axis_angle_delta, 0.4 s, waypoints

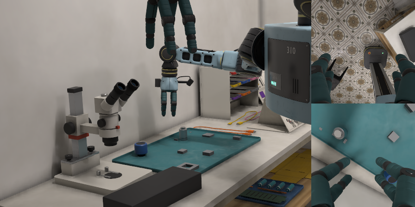R 215 -692 142, 7 -3 -100, 26 96 -1, 45, tips 19 -31 131, 19 30 131, -19 30 131, -19 -30 131. L 495 237 484, 0 0 -100, 0 -100 0, 112, tips 19 66 131, 19 -66 131, -19 -66 131, -19 66 131. Base. Camera 773 1108 567, -27 -94 -20, -96 28 -5

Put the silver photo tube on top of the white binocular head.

right position: -5.5 -5.6 -6.3; rotation: 0.33 0.89 0.30 4.3; gripper: 4.4; thumb: 0.0 0.1 0.0; index: 0.0 0.0 0.0; middle: 0.0 0.0 0.0; ring: 0.0 0.0 0.0
left position: 0.0 0.0 0.0
base: 0.0 0.0 0.0
